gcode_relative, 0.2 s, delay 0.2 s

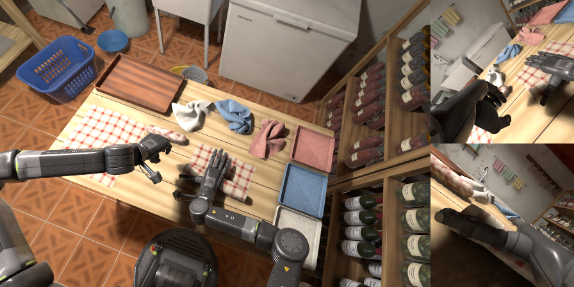R 511 10 -24, 46 -1 -89, 89 0 46, 96, tips 123 6 34, 27 143 97, 4 153 102, -17 144 99, -40 126 81. L 460 196 134, 1 0 -100, -96 26 -1, 26, tips 15 -26 124, 21 -67 125, 4 -67 125, -12 -68 122, -28 -69 109. Base. Camera 271 -4 858, 39 5 -92, 33 -94 9

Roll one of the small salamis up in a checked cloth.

T1 G91 G1 X0.3 Y-0.2 Z0.1 A0.0 B0.0 C0.0 S95.6
T1 M100 (thumb) 0.5 0.4 -1.0
T1 M100 (ring) 0.0 0.3 -1.4
